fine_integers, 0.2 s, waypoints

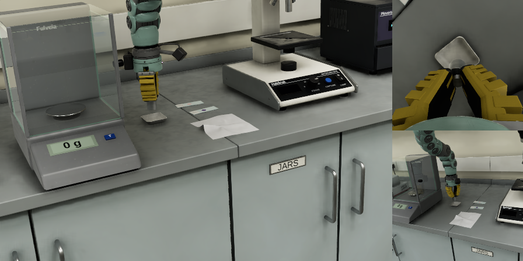R 471 92 71, -1 0 -100, -88 48 0, 6. Camera -857 555 496, 86 -37 -35, -42 -91 -6
47117,9182,7114,15946,-27002,-31,603

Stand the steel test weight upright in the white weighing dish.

47091,8934,5961,15804,-27086,-74,23
